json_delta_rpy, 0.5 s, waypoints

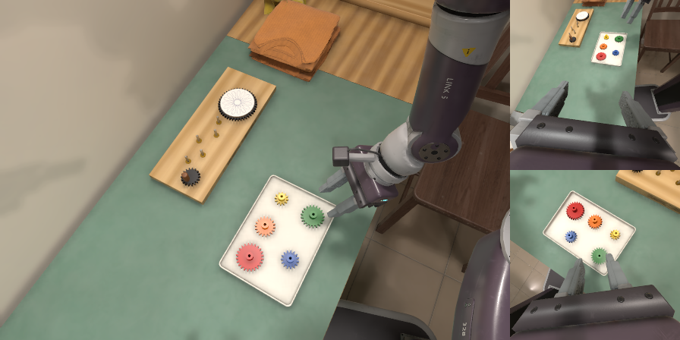R 279 -294 941, 45 21 -87, 44 -90 1, 40. L 430 122 1087, 7 -73 -68, -95 16 -27, 94. Base. Camera 349 -54 1542, 13 -41 -90, -98 -22 -5

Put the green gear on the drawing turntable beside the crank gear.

{"right": {"position": {"x": 14.2, "y": 6.3, "z": -39.3}, "rotation": {"roll": -0.2, "pitch": 1.8, "yaw": -0.9}}, "left": {"position": {"x": -0.2, "y": 0.1, "z": 0.1}, "rotation": {"roll": -0.1, "pitch": 0.0, "yaw": -0.1}}, "base": {"forward": 0.0, "left": -0.1, "turn_left": 0.0}}
